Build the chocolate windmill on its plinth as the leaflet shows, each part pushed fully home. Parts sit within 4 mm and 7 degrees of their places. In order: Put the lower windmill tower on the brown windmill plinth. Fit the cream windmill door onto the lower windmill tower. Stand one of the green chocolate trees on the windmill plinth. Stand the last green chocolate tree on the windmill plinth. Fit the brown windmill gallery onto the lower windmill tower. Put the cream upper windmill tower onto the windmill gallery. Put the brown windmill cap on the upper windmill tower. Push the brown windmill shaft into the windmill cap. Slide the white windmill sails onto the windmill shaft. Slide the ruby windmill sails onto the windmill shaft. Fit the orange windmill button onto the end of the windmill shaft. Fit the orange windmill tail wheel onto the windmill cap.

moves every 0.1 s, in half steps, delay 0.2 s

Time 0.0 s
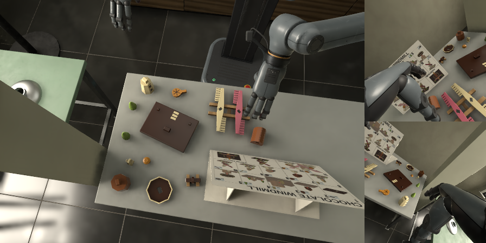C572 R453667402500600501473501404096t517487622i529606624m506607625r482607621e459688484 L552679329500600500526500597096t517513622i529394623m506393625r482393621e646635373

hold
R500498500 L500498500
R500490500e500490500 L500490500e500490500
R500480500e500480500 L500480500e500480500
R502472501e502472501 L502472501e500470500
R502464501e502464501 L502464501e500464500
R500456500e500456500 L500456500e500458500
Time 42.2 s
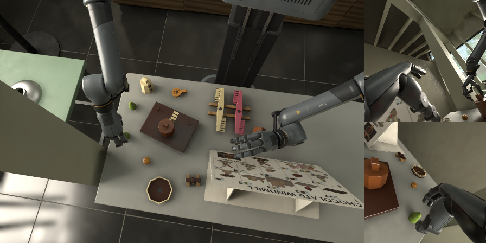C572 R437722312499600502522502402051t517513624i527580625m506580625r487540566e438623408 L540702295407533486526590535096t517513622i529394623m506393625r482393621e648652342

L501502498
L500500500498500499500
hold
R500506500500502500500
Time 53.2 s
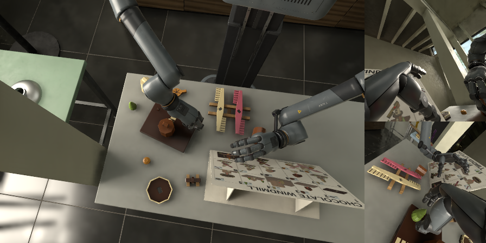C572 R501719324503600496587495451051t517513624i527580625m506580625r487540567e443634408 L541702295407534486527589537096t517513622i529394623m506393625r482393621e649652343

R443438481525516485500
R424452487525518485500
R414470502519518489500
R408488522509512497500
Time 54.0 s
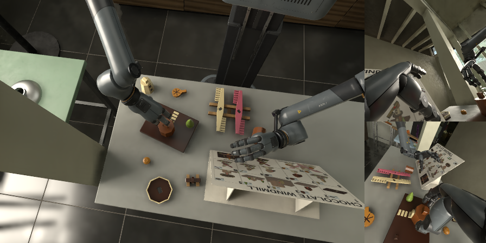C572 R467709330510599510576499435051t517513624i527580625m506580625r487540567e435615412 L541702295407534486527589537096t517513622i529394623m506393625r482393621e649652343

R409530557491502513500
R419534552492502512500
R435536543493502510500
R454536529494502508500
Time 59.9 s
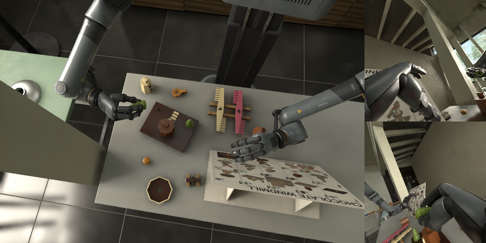C572 R457694328594532513526460412018t516527623i525561625m506561624r487542557e447641399 L541702295407534486527589538096t517513622i529394623m506393625r482393621e649652343

R506510506494496515500
R514522512488492535500
R522528517482488551500
R526534522479486560500
R532538524477484566500
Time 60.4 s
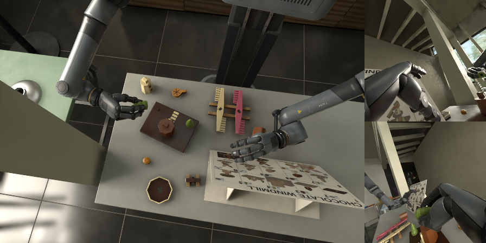C572 R459698330586548514536461415018t516527623i525561625m506561624r487542557e445638405 L541702295407534486527589538096t517513622i529394623m506393625r482393621e649652343

R534540525477484569500e483448564
R534542525476484571500e484444556
R534546525476484568500e487446547
R531546521479486560500e492458533
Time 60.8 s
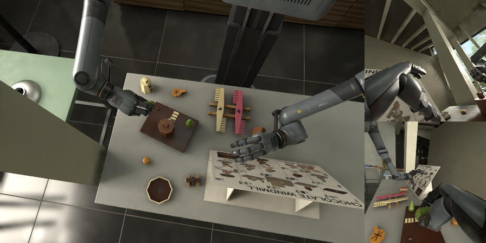C572 R465710336544589510566475429018t516527623i525561625m506560624r487542557e442627419 L541702295407534486527589537096t517513622i529394623m506393625r482393621e649652343

R526544515482488551500
R519540511486492534500
R512534508491494520500
R505526503495498511500
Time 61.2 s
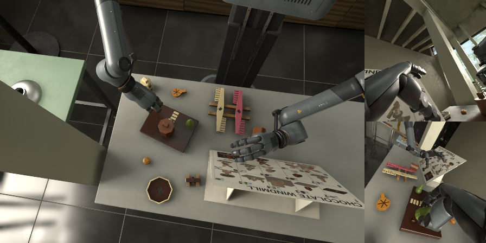C572 R470720339507600499578494438017t516527623i525561625m506560624r487542557e441621423 L541702295407534486527589537096t517513622i529394623m506393625r482393621e649652343

R503516499
hold
R500502500
hold
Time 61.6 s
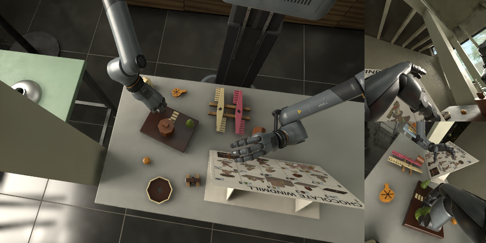C572 R470724339502600497579496439017t516527623i525561625m506560624r487542557e442623424 L541702295407534486527589538096t517513622i529394623m506393625r482393621e649652343

hold
hold
R501504498502498501500
R501508498t503513497i499491497m500497499r500501499
R500510500
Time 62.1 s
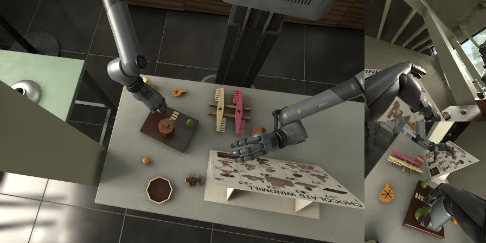C572 R471725339502600497580497440017t516527623i525561625m506560624r487542557e442624423 L541702295407534486527589538096t517513622i529394623m506393625r482393621e649652343

R500510500
R500508500
R500508500
R500508500
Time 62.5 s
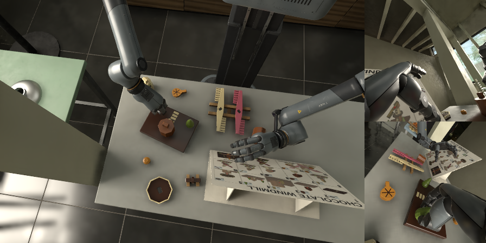C572 R470727339502600497580497440017t517527623i525561625m506560624r486543556e442625423 L541702295407534486527589538096t517513622i529394623m506393625r482393621e649652343

R500508500
R500508500
R500508500
hold
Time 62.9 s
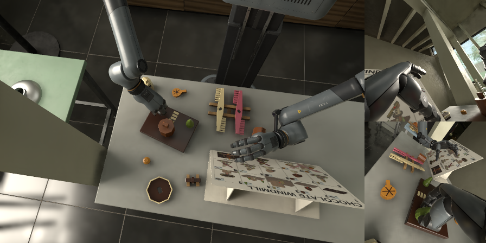C572 R470729339502600497580497440017t517527623i525561625m506560624r486543556e443627422 L541702295407534486527589538096t517513622i529394623m506393625r482393621e649652343

R500500500
hold
R500500500
hold
hold
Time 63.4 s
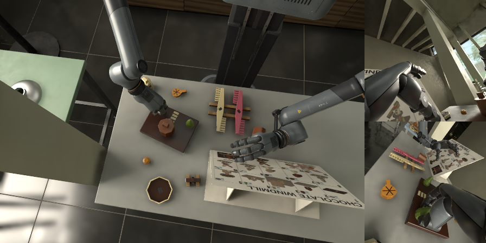C572 R470729339502600497580497440017t517527623i525560625m506560624r486543556e443627422 L541702295407534486527589538096t517513622i529394623m506393625r482393621e649652343

hold
Rt501509498i500494498m500498499
Rt500502500i500499500m500499500
Rt500499500i500501500m500501500
Rt500499500i500501500m500502500
Rt500498500i500502500m500503500
Rt500498500i500502500m500503500
Rt500493500i501509500m500509500r500499503
Rt500489500i501514500m500514501r500499505
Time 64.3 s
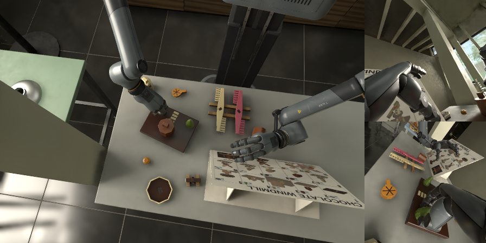C572 R470729339502600497580497440024t517523624i525564625m506564624r486543556e443627422 L541702295407534486527589538096t517513622i529394623m506393625r482393621e649652343

Rt500492500i501513500m500513501r500499505
Rt500497500r500499505
Rm500503500r500499505
Rr500499505
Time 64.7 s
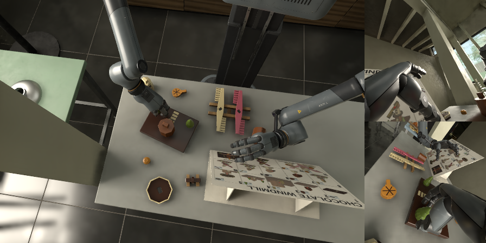C572 R470729339502600497580497440046t517515624i526578625m506577625r487541562e443627422 L541702295407534486527589538096t517513622i529394623m506393625r482393621e649652343

R500496500
R500480500
R499466502
R499456502
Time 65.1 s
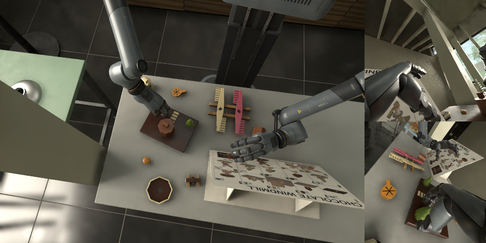C572 R470726339502600497580497440047t517515624i526578625m506578625r487540567e442625423 L541702295407534486527589538096t517513622i529394623m506393625r482393621e649652343

R499452502
R500460500
R500470500
R500482500
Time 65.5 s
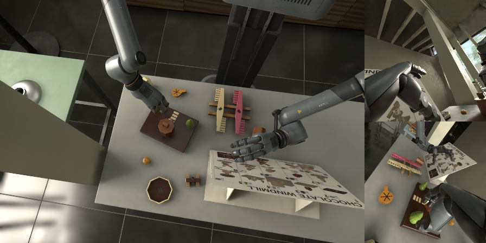C572 R470717339502600497580497440047t517515624i526578625m506578625r487540567e440618424 L541702295407534486527589537096t517513622i529394623m506393625r482393621e649652343

R500492500
hold
hold
R506482487506492492500t500499500m500501500
R513464473511486483500t500494500i501506500m500506500
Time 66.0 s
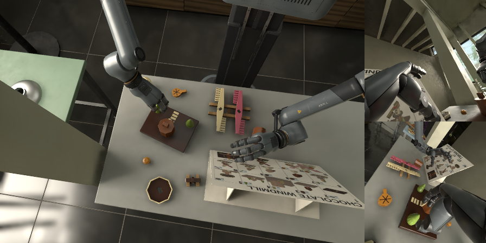C572 R470715339502600497580497440047t517515624i526578625m506578625r487540567e439616425 L541702295407534486527589538096t517513622i529394623m506393625r482393621e649652343

R518460452512492482500t500488500i501512500m500512500
R515470435510506485500t500484500i502516500m500516500
R510488417507526493500t500482500i501515500m500517500
R503504406504544501500t501485499i501515499m500516500
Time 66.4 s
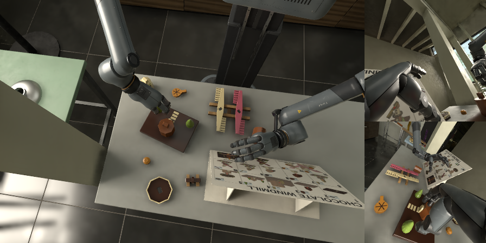C572 R474708332512599505582492444064t517507624i527587625m506587625r487540567e438621417 L541702295407534486527589538096t517513622i529394623m506393625r482393621e649652343

R500512401504554505500t501490498m500511499
R497516397502558508500
R497518394500558510500
R498518392500560510500i500501500
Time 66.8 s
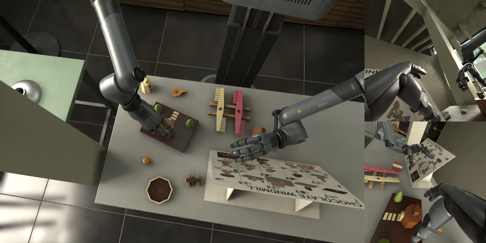C572 R474710309513599505555497417096t517489622i529605624m506606624r487540567e441630407 L541702295407534486527589538096t517513622i529394623m506393625r482393621e649652343

R497516394500560510500
R497516394499560512500
R497516394499560512500
R498518395500558510500
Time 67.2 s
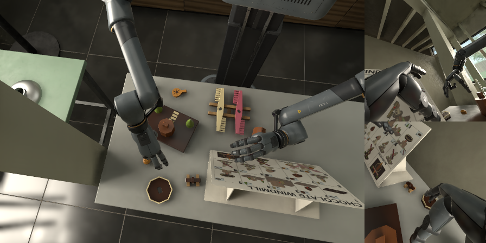C572 R473714285508600502514501401096t517488622i529605624m506606624r487540567e453647396 L541702295407534486527589538096t517513622i529394623m506393625r482393621e649652343

R499522405500554510500
R502528419500546510500
R500530442500534507500
R500530461500522507500
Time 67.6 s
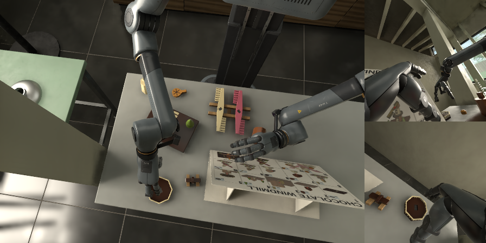C572 R473719264503600502474503403096t517488622i529605624m506606624r487540567e471656377 L541702295407534486527589538096t517513622i529394623m506393625r482393621e649652343

R498524482499512504500
R498518496
hold
R501504503
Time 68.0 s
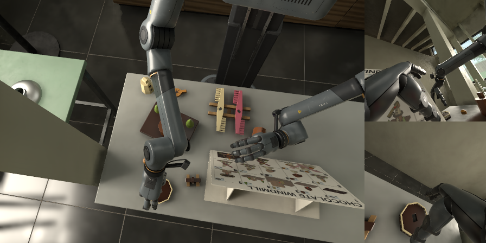C572 R473724259501600502464503407096t517488622i529605624m506606624r487540567e477657370 L541702295407534486527589538096t517513622i529394623m506393625r482393621e649652343

hold
hold
R500500500
hold
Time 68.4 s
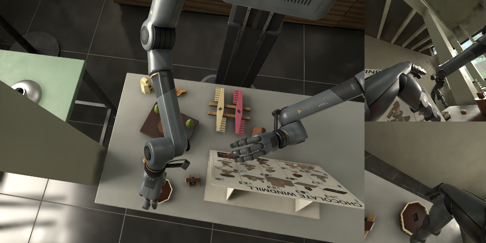C572 R472725259500600502464502407096t517488622i529605624m506606624r487540567e477657370 L541702295407534486527589538096t517513622i529394623m506393625r482393621e649652343

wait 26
R500516500
R502534501499500502500
R502542501
R500540500
R500532500
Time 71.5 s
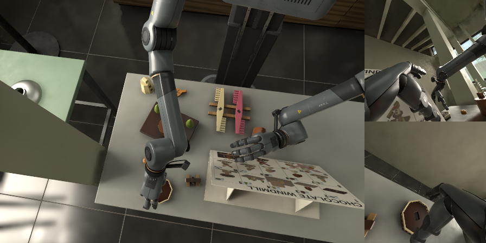C572 R473729259500600502464501407096t517488622i529605624m506606624r487540567e479657369 L541702295407534486527589538096t517513622i529394623m506393625r482393621e649652343

R500520500
hold
hold
hold
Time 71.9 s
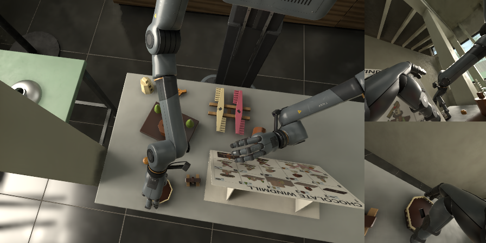C572 R472736259500600502464501407096t517488622i529605624m506606624r487540567e481657367 L541702295407534486527589538096t517513622i529394623m506393625r482393621e649652343

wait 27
Rt500502501i500499500m500499500
Rt500510502i499494501m500493501
Ri499489500m500488500
Rt499503501i500501500m500488500
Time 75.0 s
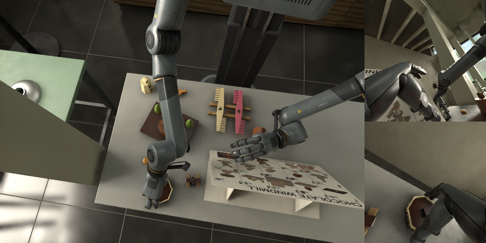C572 R472735259500600501464501407096t517489623i529602625m506606624r487540567e481657367 L541702295407534486527589538096t517513622i529394623m506393625r482393621e649652343

Rt500506501i500501500m500501500
Rt500516503i500498501m500500501r500500498
Rt501524503i499492502m500495501r500500497
Ri499489502m500491500
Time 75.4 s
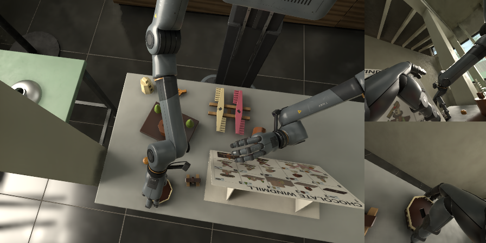C572 R472736259500600501464501407092t517493623i529602625m506600625r487540567e481657367 L541702295407534486527589538096t517513622i529394623m506393625r482393621e649652343

Rm500490500r500500497
Rt502521502m500491500r500500497
Rr500500497
Rr500500497
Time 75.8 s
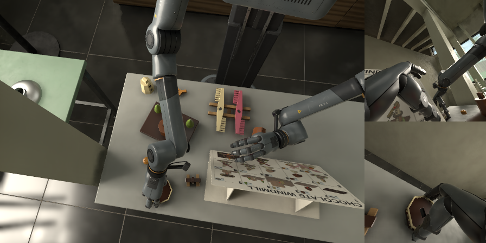C572 R473735259500600501464501407089t516495624i529601625m506599625r487540563e481657367 L541702295407534486527589538096t517513622i529394623m506393625r482393621e649652343

hold
Rr500501497
R499504502
hold
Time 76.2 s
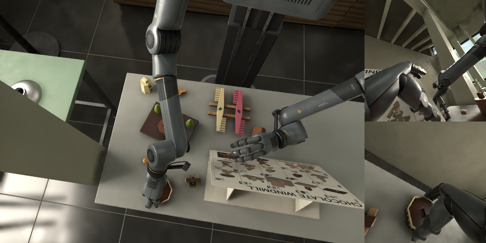C572 R472735259500600501464501407089t516494624i528600625m506598625r487541558e481657367 L541702295407534486527589537096t517513622i529394623m506393625r482393621e649652343

Rr500501499
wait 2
R501486506500500500500
R503466509499498502500
R505448521494498506500
R509440540489496509500t503522502m500493500r500501499
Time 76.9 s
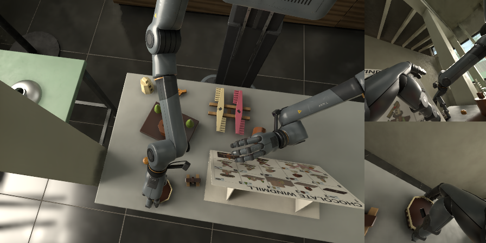C572 R473732260499600500464500407089t516494624i528600625m506598625r487542557e480658370 L541702295407534486527589538096t517513622i529394623m506393625r482393621e649652343

R516436562482494512500
R522436578477492516500e481514613
R522438589477488516500
R521446594484482513500
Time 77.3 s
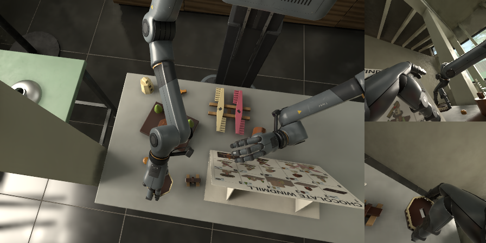C572 R475720270492599490468488406089t517494623i528600625m506598625r486543556e476662390 L541702295407534486527589538096t517513622i529394623m506393625r482393621e649652343

R516454598496474507500
R510462599506464502500e425442589
R507472601519454496500e390408566
R503482603529448493500e375380539
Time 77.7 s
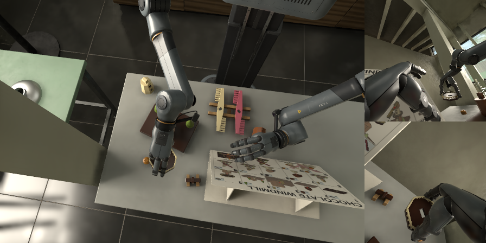C572 R479708293488597480488478403089t517494623i528600625m506598625r486543556e466655414 L541702295407534486527589537096t517513622i529394623m506393625r482393621e649652343

R500492592530450491500
R502502576527458492500
R500508553519472493500
R499514533512484496500
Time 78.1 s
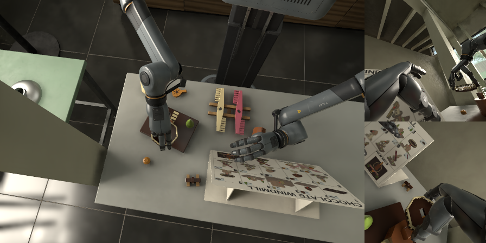C572 R479706311495600494520495402088t517494623i528600625m506598625r486543556e444631418 L540702295407534486527589537096t517513622i529394623m506393625r482393621e649652343

R500514517507492497500
R499512504
R499508502
hold
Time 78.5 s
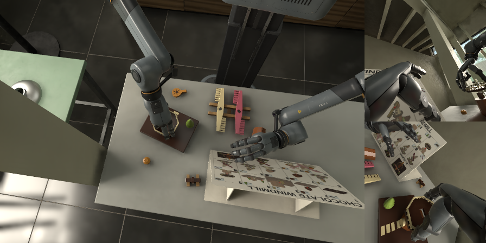C572 R480709318498600502530502405088t517494624i528600625m506598625r486543556e441626417 L541702295407534486527589538096t517513622i529394623m506393625r482393621e649652343

R500500500
hold
hold
hold
hold
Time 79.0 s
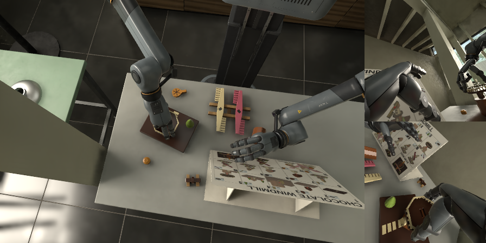C572 R480710318498600502530502405088t517494624i528600625m506598625r486543556e441626417 L541702295407534486527589538096t517513622i529394623m506393625r482393621e649652343

R501498498
hold
R500498500
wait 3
R500502500499500497500
R498504499501500496500
R497504501500500493500
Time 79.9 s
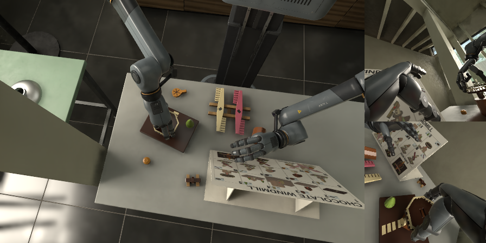C572 R480710318499600502530502405088t517494624i528600625m506598625r486543556e441626417 L541702295407534486527589538096t517513622i529394623m506393625r482393621e649652343

R497504501500500493500
R498506499
R500508500
R502510501
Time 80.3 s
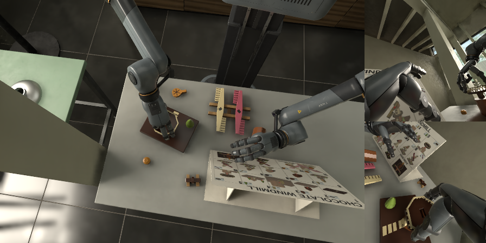C572 R479711318503600502530501405088t517494624i528600625m506598625r486543556e440625416 L541702295407534486527589538096t517513622i529394623m506393625r482393621e649652343

R502510501t501521502
R500508500
R500508500
R500510500
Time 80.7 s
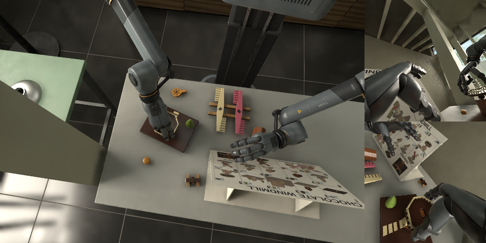C572 R479713318503600502530501405088t517494623i528600625m506598625r486543556e441627416 L541702295407534486527589538096t517513622i529394623m506393625r482393621e649652343

R499510502
R499508502
R500508500
R500510500
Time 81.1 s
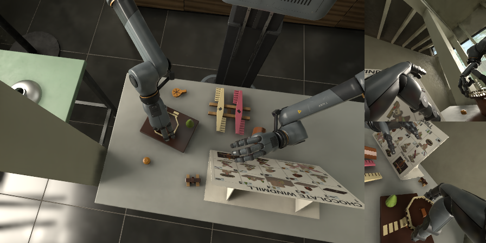C572 R479715318503600502530501405088t517495623i528600625m506598625r486543556e441628416 L541702295407534486527589538096t517513622i529394623m506393625r482393621e649652343

R500510500
hold
hold
R500500500
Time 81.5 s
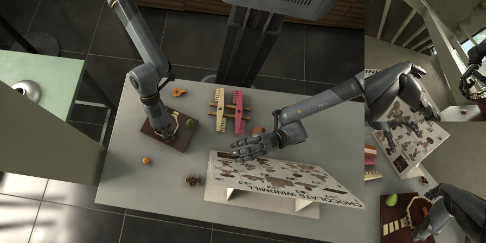C572 R479717318503600502530501405088t517494623i528600625m506598625r486543556e442629416 L541702295407534486527589537096t517513622i529394623m506393625r482393621e649652343

R500500500
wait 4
Rt501511502i500496501m500496500
Rt500501500i500501500m500499500
Rt500499500m500501500
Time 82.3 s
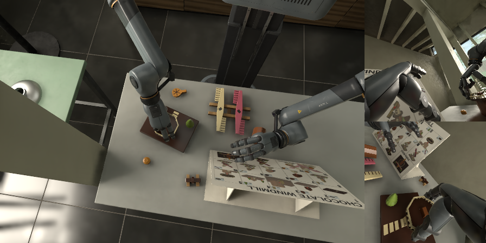C572 R479717318503600502530501405089t517494623i528600625m506598625r486543556e442629416 L541702295407534486527589538096t517513622i529394623m506393625r482393621e649652343

Rt500499500i500502499m500502500
Rt500499500i500502499m500502500
Rt500498500i500502499m500503500
Rt500496499i500505499m500505500r500498504
Ri501506498m500505500r500497506
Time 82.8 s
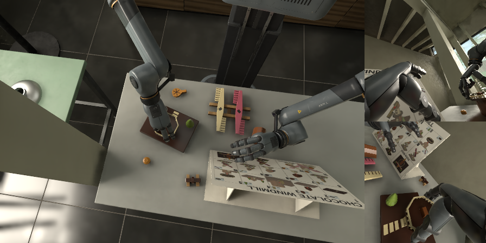C572 R479717318503600502530501405094t517491623i529601625m506601625r486543556e442629416 L541702295407534486527589538096t517513622i529394623m506393625r482393621e649652343

Ri501506498r500498507
Ri500502499r500499506
R500494500r500500504
R500480500t500501500i500499500r500500503
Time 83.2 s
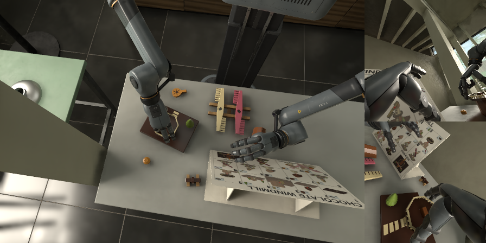C572 R479717318503600502530501405096t517487622i529607623m506606625r487540563e442629416 L541702295407534486527589538096t517513622i529394623m506393625r482393621e649652343

R500468500
R497462501
R497462501
R500470500
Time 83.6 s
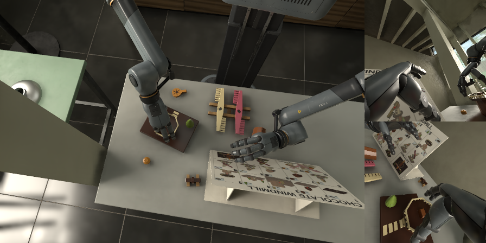C572 R479712318503600502530501405096t517488622i529606623m506606625r487540567e440625417 L541702295407534486527589538096t517513622i529394623m506393625r482393621e649652343

R501478498
R500488500
R500494500
hold
